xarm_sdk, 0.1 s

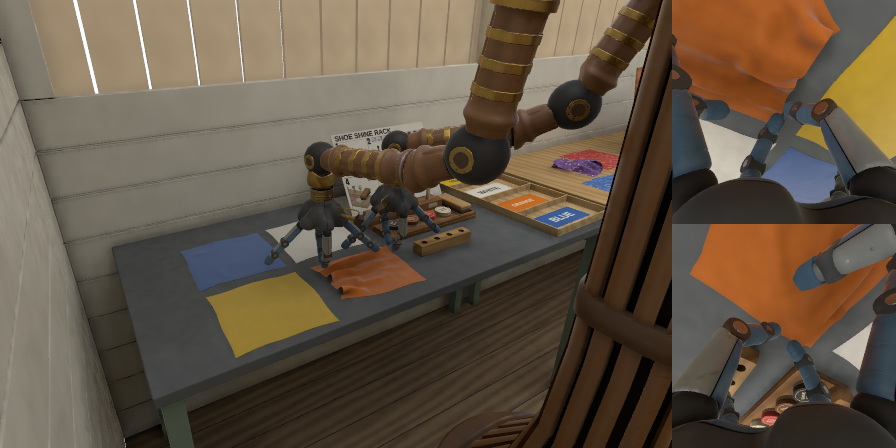R 526 132 54, 0 1 -100, 98 -20 0, 18, tips 0 -19 179, 144 0 159, 0 19 179, -146 0 158. L 543 349 52, 0 0 -100, -95 31 0, 5, tips 0 12 179, 146 0 157, 0 -12 179, -146 0 157. Base. Camera -364 844 640, 78 -46 -42, -51 -86 -1
right.set_servo_cartesian([526.0, 131.6, 53.9, 179.9, -0.3, 78.6])
right.set_gripper_position(77)
right.move_thumb(0.0, -18.8, 179.0)
right.move_index(144.3, -0.2, 159.2)
right.move_middle(0.2, 18.6, 178.6)
right.move_ring(-146.0, 0.1, 157.6)
left.set_servo_cartesian([543.1, 349.4, 52.0, -180.0, 0.1, -108.1])
left.set_gripper_position(21)
left.move_thumb(0.0, 12.1, 178.5)
left.move_index(146.3, 0.0, 157.3)
left.move_middle(0.2, -12.3, 179.3)
left.move_ring(-146.1, 0.0, 157.3)
base.move(0.0, 0.0, 0.0)

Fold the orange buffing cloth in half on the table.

right.set_servo_cartesian([497.0, 132.2, 52.7, 180.2, -0.1, 77.5])
right.move_thumb(0.0, -18.9, 179.0)
right.move_index(146.4, -0.2, 157.6)
right.move_middle(0.2, 18.7, 178.6)
right.move_ring(-146.3, 0.1, 157.5)
left.set_servo_cartesian([514.1, 350.0, 51.3, -180.2, 0.0, -108.1])
left.set_gripper_position(19)
left.move_thumb(0.0, 11.7, 178.7)
left.move_index(146.3, 0.0, 157.5)
left.move_middle(-0.1, -12.5, 179.1)
left.move_ring(-146.4, 0.0, 157.2)
base.move(0.1, 0.0, 0.0)
